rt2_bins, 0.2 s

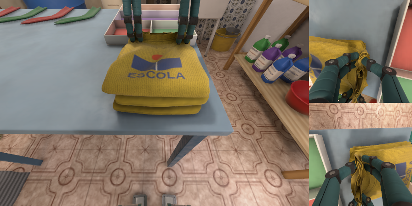R 512 -80 63, -30 0 -95, -95 1 30, 4, tips 0 -10 145, 12 10 146, -12 12 146. L 525 51 62, -29 0 -96, 96 -1 -29, 4, tips 0 10 144, 12 -11 145, -12 -11 146. Base. Head 0 54. Camera 180 0 209, 58 0 -81, 0 -100 0

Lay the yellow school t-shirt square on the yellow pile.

0 130 128 130 128 117 130 246 128 120 130 128 136 129 128 135 130 130 128 132 128 118 128 240 128 136 130 128 121 130 128 122 129 128 128 128 128 128
